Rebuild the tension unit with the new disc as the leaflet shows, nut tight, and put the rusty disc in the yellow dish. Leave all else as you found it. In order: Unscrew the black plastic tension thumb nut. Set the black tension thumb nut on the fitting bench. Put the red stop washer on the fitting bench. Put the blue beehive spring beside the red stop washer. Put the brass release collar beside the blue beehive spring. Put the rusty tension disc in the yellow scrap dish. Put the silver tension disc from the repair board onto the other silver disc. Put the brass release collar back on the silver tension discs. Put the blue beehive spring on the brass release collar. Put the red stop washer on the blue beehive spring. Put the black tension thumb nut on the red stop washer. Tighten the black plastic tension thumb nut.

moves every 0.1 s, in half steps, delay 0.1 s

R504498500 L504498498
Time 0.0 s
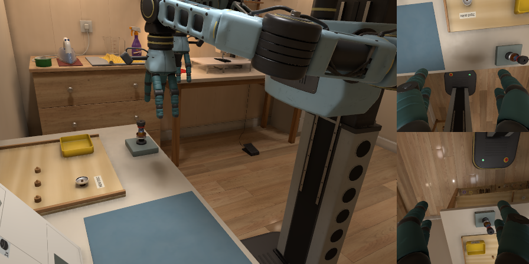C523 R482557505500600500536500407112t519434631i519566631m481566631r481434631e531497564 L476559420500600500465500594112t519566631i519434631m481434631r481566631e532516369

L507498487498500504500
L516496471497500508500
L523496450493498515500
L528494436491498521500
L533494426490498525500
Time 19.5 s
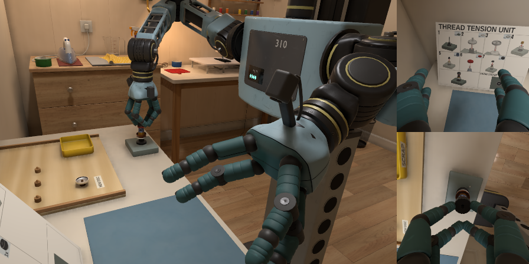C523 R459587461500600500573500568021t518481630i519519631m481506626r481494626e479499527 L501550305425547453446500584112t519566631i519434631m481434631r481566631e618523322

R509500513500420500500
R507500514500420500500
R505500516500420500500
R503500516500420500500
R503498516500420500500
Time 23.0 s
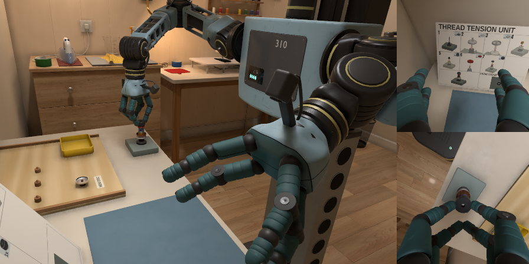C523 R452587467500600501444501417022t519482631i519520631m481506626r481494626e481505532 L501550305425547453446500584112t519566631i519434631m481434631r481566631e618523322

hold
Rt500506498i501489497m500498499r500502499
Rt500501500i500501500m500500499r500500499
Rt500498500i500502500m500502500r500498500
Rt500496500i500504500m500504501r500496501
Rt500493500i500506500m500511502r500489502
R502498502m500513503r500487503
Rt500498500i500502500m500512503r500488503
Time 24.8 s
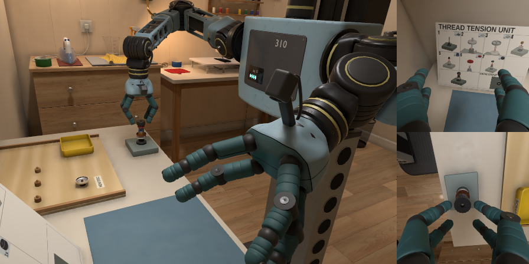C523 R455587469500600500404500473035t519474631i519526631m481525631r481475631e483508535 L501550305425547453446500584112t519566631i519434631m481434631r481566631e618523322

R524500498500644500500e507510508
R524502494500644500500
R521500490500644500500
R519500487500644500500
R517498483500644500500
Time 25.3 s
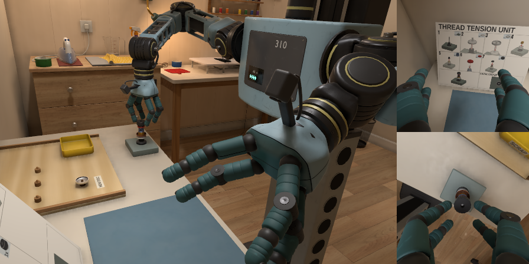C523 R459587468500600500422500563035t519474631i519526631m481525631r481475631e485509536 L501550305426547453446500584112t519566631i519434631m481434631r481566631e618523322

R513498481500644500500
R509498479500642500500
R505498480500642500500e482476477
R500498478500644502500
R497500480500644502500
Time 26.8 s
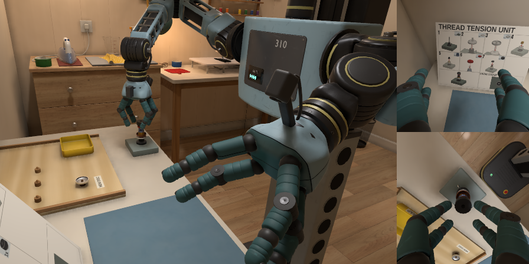C523 R454587460500600500591500460035t519474631i519526631m481525631r481475631e478496524 L501550305426547453446500584112t519566631i519434631m481434631r481566631e618523322

R485500517500644500500e506494502
R489500519500636500500
R493500519500622500500
R497500516500602500500
R499498514500580500500
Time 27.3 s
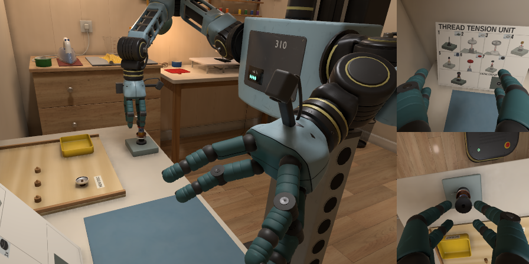C523 R451587463500600500525500403035t519474631i519526631m481525631r481475631e479494524 L501550305426547453446500584112t519566631i519434631m481434631r481566631e618523322

R501498510500556500500
hold
R502500504
hold
hold
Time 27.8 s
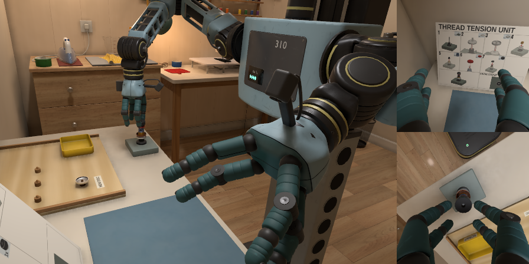C523 R451587465500600500495500400035t519474631i519526631m481525631r481475631e480493524 L501550305426547453446500584112t519566631i519434631m481434631r481566631e618523322

hold
Rt499506500i500494500m500495500r500506500
Rt499502500i500497500m500498500r500502500
Rt500506499i500490498m500491498r500510498
Rt500505500i500495500m500496500r500505500
Ri500499500m500496500
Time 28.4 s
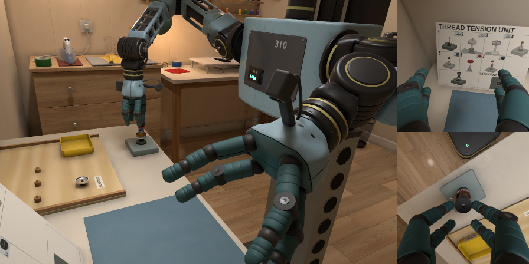C523 R451587465500600500494500400026t519479631i519521631m481520630r481481630e480493524 L501550305426547453446500584112t519566631i519434631m481434631r481566631e618523322

Rt500499500i500501500m500498501r500503501
Rm500497501
R502500500500490500500t500505499i500492498m500496499r500505499
R500500498500478500500t500512497i500483495m500488495r500512495
R502500494500458500500t500516494i500476490m500481491r500519490
R501498490500442500500t500515494i500476490
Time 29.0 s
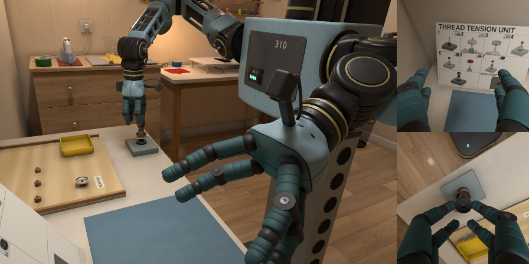C523 R451587465500600500498500400023t519482631i519521631m481513630r481488630e480493524 L501550305426547453446500584112t519566631i519434631m481434631r481566631e618523322

R505498488500422500500t500516494i500475490m500489495r500511495
R507498485500408500500
R511498485500398500500
R513498485500392500500
R515498487500390500500
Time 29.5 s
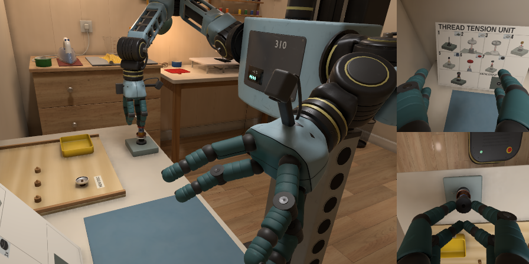C523 R451587462500600500547500412022t519482631i519520631m481506627r481495627e479494523 L501550305426547453446500584112t519566631i519434631m481434631r481566631e618523322

R515498489500390500500
R517498491498390500500
R520498493498390500500e497514508
R520498495500390500500
R520498499500390500500
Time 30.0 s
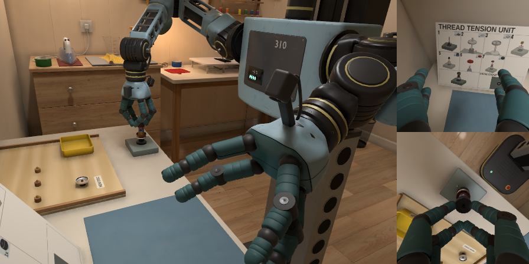C523 R454587460500600500594500466022t519482631i519520631m481506627r481495627e478496523 L501550305426547453446500584112t519566631i519434631m481434631r481566631e618523322

R520498501500390500500
R520498505500390500500
R521498507500390500500
R519498511500390500500e509520519
R517498511500390500500
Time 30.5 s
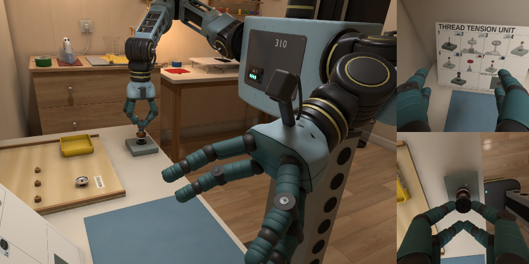C523 R457587460500600500593500538022t519482631i519520631m481506627r481495627e478498525 L501550305425547453446500584112t519566631i519434631m481434631r481566631e618522322

R517498513500390500500
R515498515500390500500
R511498517500390500500
R509498519500390500500
R507496520500390500500
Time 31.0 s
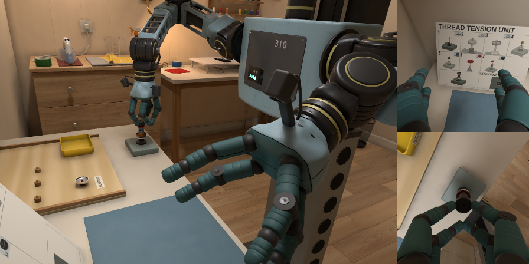C523 R460587462500600499543500590022t519482631i519520631m481506627r481495627e480502530 L501550305426547453446500584112t519566631i519434631m481434631r481566631e618523322

R503498520500390500500
R501498520500390500500e514526521
R497498520500390502500
R495498518500390502500
R493498517500390502500
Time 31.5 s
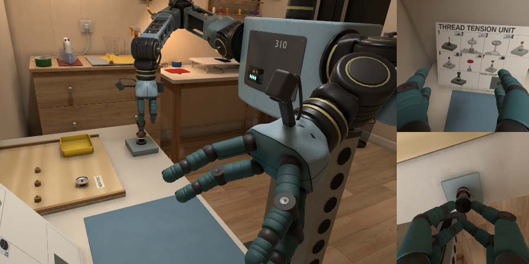C523 R461587465501600499471501596022t519482631i519520631m481506627r481495627e483506534 L501550305425547453446500584112t519566631i519434631m481434631r481566631e618523322

R491498517502390502500
R489496515502390500500
R487496513500390500500e505514508
R485496511500390500500
R485496509500390500500
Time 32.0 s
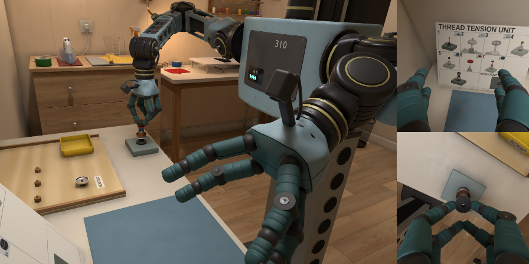C523 R459586468500600500415500552022t519482631i519520631m481506627r481495627e485509536 L501550305425547453446500584112t519566631i519434631m481434631r481566631e618523322

R484496505500390502500
R484496503500390500500
R484496499500390500500
R484496497500390500500
R488498495498400500500e491492489
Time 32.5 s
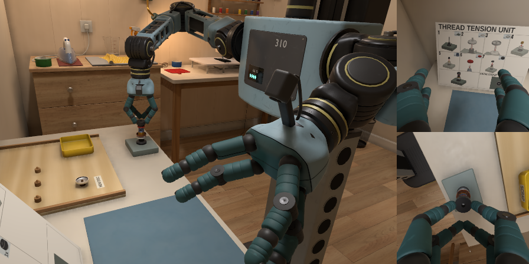C523 R455586469500600501402501481022t519482631i519520631m481506627r481495627e484509536 L501550305426547453446500584112t519566631i519434631m481434631r481566631e618522322

R489496493498412500500
R492498495498430500500
R494498494500448500500
R498496496500468502500
hold
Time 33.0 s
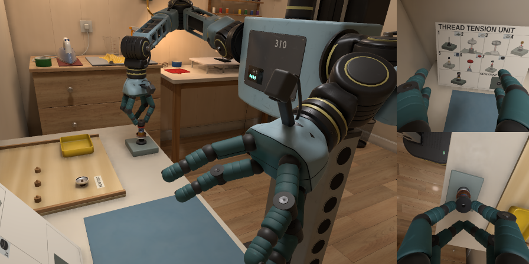C523 R453586468500600500427500431022t519482631i519520631m481506627r481495627e483507534 L501550305426547453446500584112t519566631i519434631m481434631r481566631e618523322

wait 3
Rt500512495i501481493m500493496r500507496
Rt500504499i500493498m500497499r500503499
Rt500499500i500501500m500501500r500499500
Rt500497500i500503500m500503500r500497500
Rt500496500i500505500m500505500r500495500
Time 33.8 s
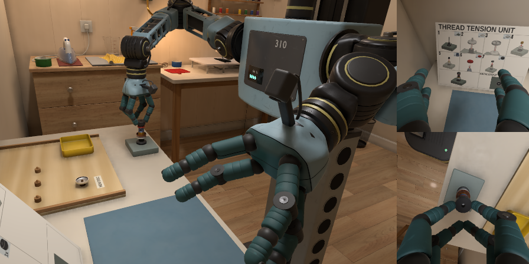C523 R452586468499600501432500426024t519481631i519521631m481507627r481494627e482506533 L501550305426547453446500584112t519566631i519434631m481434631r481566631e618523322

Rt500493499i500507499m500512502r500487502
Rt500496500i500503500m500513503r500486503
Ri500499500m500511503r500488503
Ri500498500m500507502r500492502
R504500504500514500500m500504501r500495501
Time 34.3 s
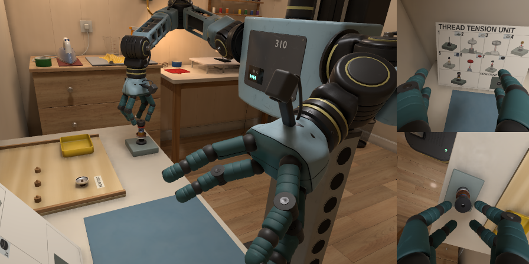C523 R452586468500600500432500426036t519474631i519526631m481521630r481480630e482506533 L501550305426547453446500584112t519566631i519434631m481434631r481566631e618523322

R504500506500530500500
R509500507500556500500
R513498509500578500500
R519498509500604500500e513522517
R523500508500626500500m500501500
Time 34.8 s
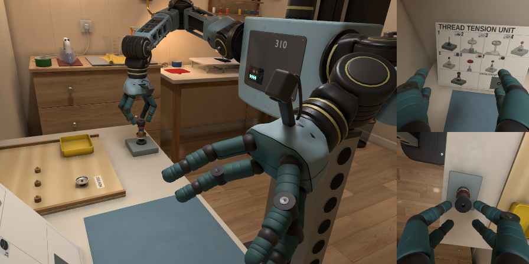C523 R453586468500600500417500444034t519474631i519525631m481524631r481476631e483507535 L501550305425547453446500584112t519566631i519434631m481434631r481566631e618523322

R524500504500640500500
R524500500500646500500
R524500496500648500500
R523500490500650500500
R521500486500650500500
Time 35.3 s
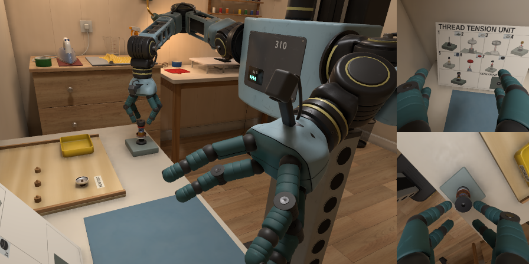C523 R458586469500600500404500530034t519474631i519525631m481525631r481476631e485510537 L501550305426547453446500584112t519566631i519434631m481434631r481566631e618523322

R519500483500650500500e489482487
R513498481498650500500
R508500477498650500500
R504500478500650500500
R500500476500650500500
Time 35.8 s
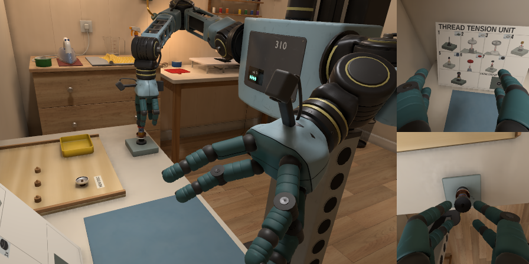C523 R461586466500600500473500596034t519474631i519525631m481525631r481476631e483507534 L501550305426547453446500584112t519566631i519434631m481434631r481566631e618523321

R494500476500650500500
R490498479500650500500e480474469
R487500483500650500500
R485500487500650500500
R481500489500650502500
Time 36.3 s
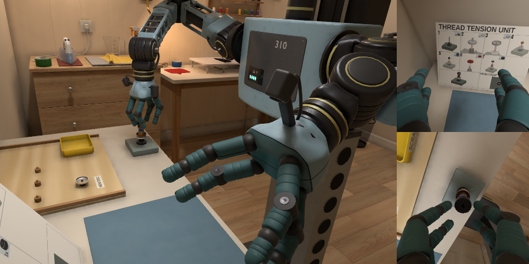C523 R459586461500600500567500575034t519474631i519525631m481525631r481476631e479500528 L501550305426547452446500584112t519566631i519434631m481434631r481566631e618523321

R479500493500650502500
R478498498500650502500
R478500504498650500500e497492492
R479500510498650500500
R481500513498650500500
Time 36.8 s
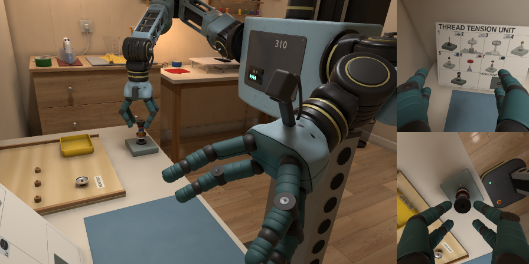C523 R455587460500600500599500484034t519474631i519525631m481525631r481476631e478496524 L501550305426547453446500584112t519566631i519434631m481434631r481566631e618523322

R483500517500650500500
R485498519500648500500e506492502
R489498519502634500500
R495498518500618500500
R499500516500594500500
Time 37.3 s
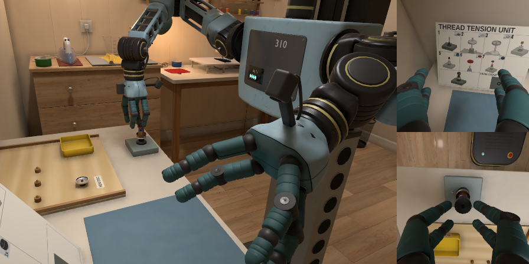C523 R451587462500600500541500409034t519474631i519525631m481525631r481476631e479495524 L501550305425547453446500584112t519566631i519434631m481434631r481566631e618523322

R503498514500572500500
R503498510500544500500
hold
hold
hold
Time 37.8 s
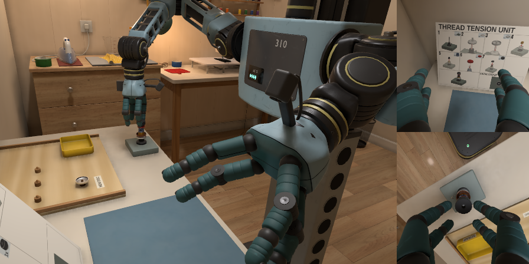C523 R451586465500600500496500400034t519474631i519525631m481525631r481476631e480494525 L501550305425547453446500584112t519566631i519434631m481434631r481566631e618522322

hold
hold
Rt500510500i500490500m500490500r500509500
Rt500504499i500494499m500494499r500506499
Rt500504500i500496500m500497500r500503500
Ri500501499m500496500r500504500
